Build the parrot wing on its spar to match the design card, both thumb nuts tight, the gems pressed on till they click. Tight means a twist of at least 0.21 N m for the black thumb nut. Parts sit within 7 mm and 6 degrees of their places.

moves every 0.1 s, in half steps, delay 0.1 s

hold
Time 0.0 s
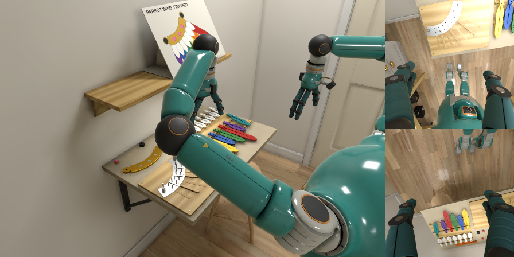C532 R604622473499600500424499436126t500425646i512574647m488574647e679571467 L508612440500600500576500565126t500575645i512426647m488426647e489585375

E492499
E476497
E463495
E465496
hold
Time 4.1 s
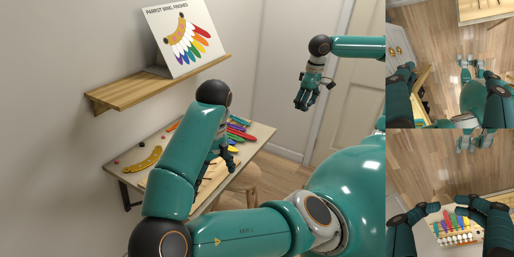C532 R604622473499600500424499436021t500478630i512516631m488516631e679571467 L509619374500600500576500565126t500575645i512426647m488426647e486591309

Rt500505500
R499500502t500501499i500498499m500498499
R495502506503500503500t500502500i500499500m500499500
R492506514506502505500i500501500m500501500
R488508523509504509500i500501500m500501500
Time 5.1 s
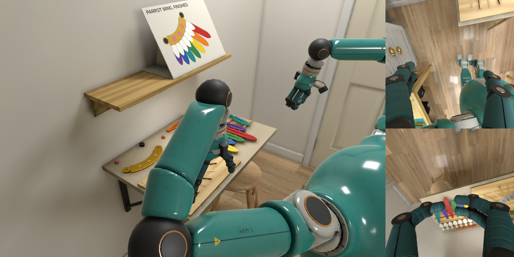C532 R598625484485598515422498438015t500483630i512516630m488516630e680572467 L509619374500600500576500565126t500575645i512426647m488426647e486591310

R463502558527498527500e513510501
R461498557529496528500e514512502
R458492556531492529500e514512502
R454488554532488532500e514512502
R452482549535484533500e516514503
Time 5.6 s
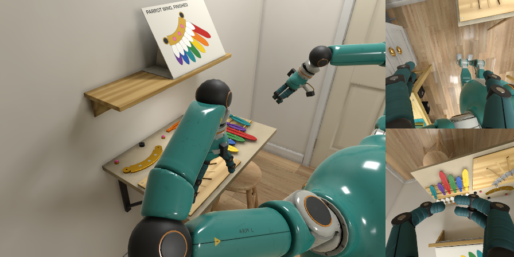C532 R586624499461584538426495433015t500483630i512516630m488516630e683574467 L509619374500600500576500565126t500575645i512426647m488426647e486591310

R451476537535480533500e518516504
R448472523535474535500e518518504
R447470507533466534500e517520506
R448470488534460533500e517520506
R451468472534456531500e517520506
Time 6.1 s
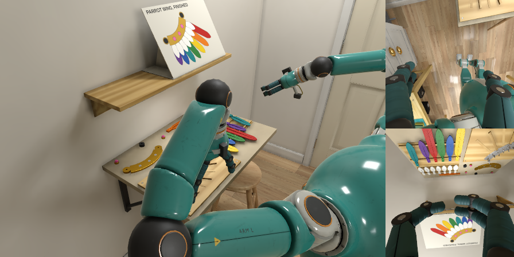C532 R573617506432557546443497418015t500483630i512516630m488516630e687578468 L509619374500600500576500565126t500575645i512426647m488426647e486591309

R457464454538450528500e517520506
R465458445543446526500e516520503
R474452440547444521500e517518501
R485450436554444517500e515516500
R498452436559446515500e516512498
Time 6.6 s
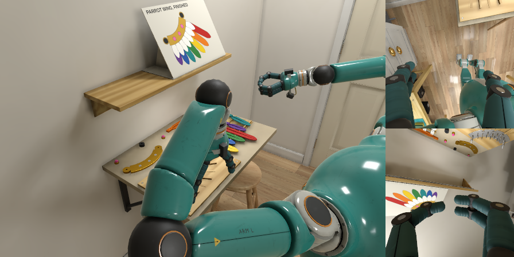C532 R562604491404521517489526404015t500483630i512516630m488516630e691582468 L509619374500600500576500565126t500575645i512426647m488426647e486591310

R510466434563446511500e516512498
R518486429566444503500e513514499
R527508435564446498500e512514499
R535526446562448495500e511514500
R545542454561450490500e511512500
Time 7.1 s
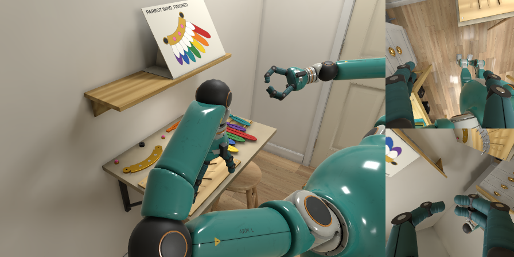C532 R567601473404518478528573438015t500483630i512516630m488516630e695585468 L509620374500600500576500565126t500575645i512426647m488426647e486591309

R550558466560454483500e509512500
R557570480558456478500e508512501
R562574495553460474500e505512502
R567576508551464470500e505510502
R570578520548466467500e505512504
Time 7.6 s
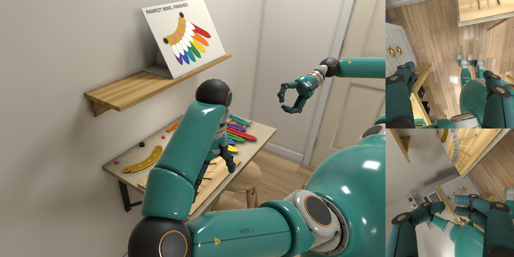C532 R583618467425552459557582499015t500483630i512516630m488516630e698588468 L509619374500600500576500565126t500575645i512426647m488426647e486590309

R573570533546470466500e503512503
R574564540542474464500e503510503
R574556546538478464500e502510505
R572548550535482465500e502510505
R569540551533486466500e502510505
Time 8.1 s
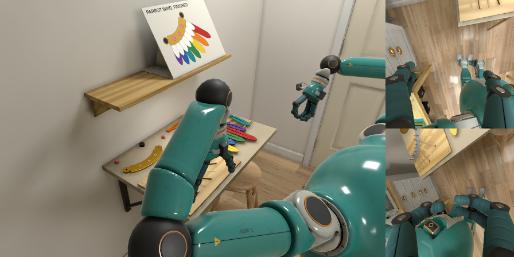C532 R603637477456585470573553543015t500483630i512516630m488516630e699591468 L509619374500600500576500565126t500575645i512426647m488426647e486591309

R566532549528488467500e499510506
R562524547525490468500e497508507
R557518545522494470500e499508506
R550510540520496474500e500506504
R544508535517496477500e498504504
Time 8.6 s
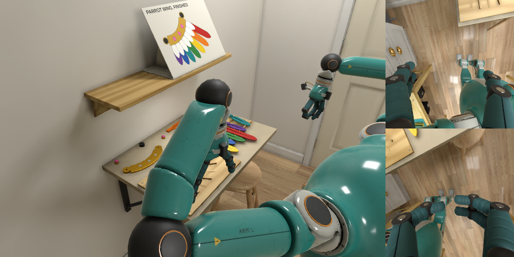C532 R621644490484598489578519559015t500483630i512516630m488516630e700593469 L509619374500600500576500565126t500575645i512426647m488426647e486590309

R538504528513498482500e499504502
R530502522511498485500
R521500516509498489500
R515500511506500492500
hold
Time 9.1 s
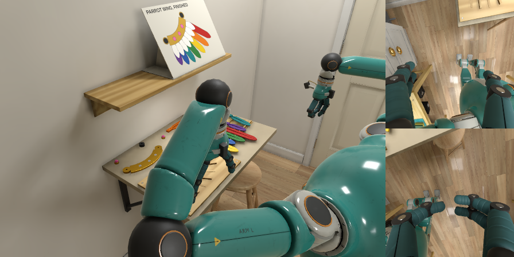C532 R630644497498600499578502562015t500483630i512516630m488516630e700594469 L509619374500600500576500565126t500575645i512426647m488426647e486591310

hold
hold
B502501501
B510502505
B522505511
B534509518
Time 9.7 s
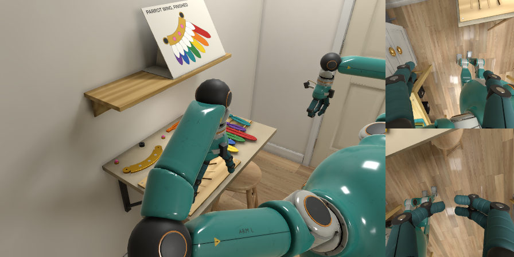C532 R629644498500600500578500562015t500483630i512516630m488516630e698594471 L509619373500600500576500565126t500575645i512426647m488426647e485591310

B544512523
B552514528
B558516531
B561517533
B562517533
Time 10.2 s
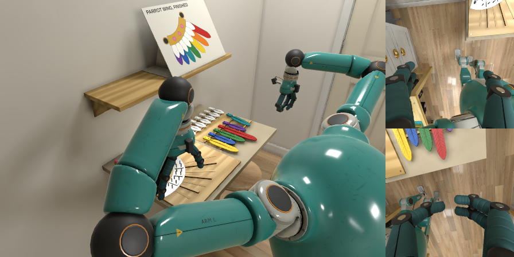C532 R596644513500600500572500569015t500483630i512516630m488516630e667594492 L487619378500600500570500572126t500575645i512426647m488426647e469591312

R500500500 B561516532
B558515530
B551514528
B543512523
B533509518
